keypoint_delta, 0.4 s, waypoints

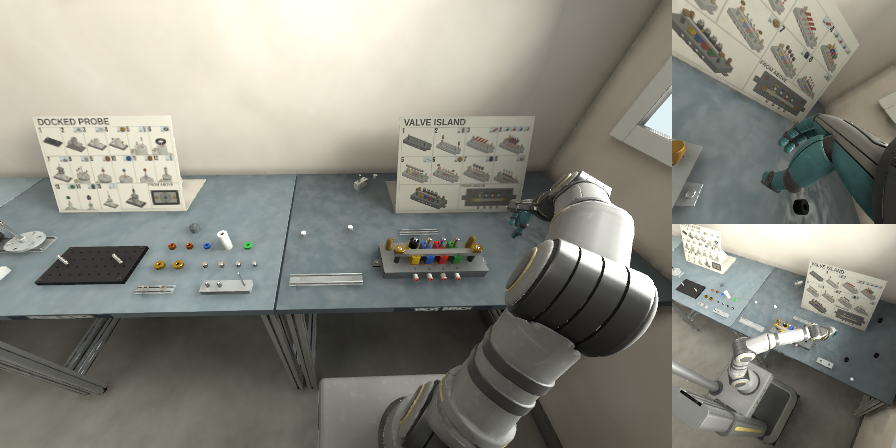R 470 454 456, 0 100 0, 43 0 90, 39, tips 13 14 104, 17 65 105, 4 66 105. Base. Camera 551, 0 69 72, 100 0 0

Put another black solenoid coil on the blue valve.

R629539459499500503504499501t500500500i500500500m500500500
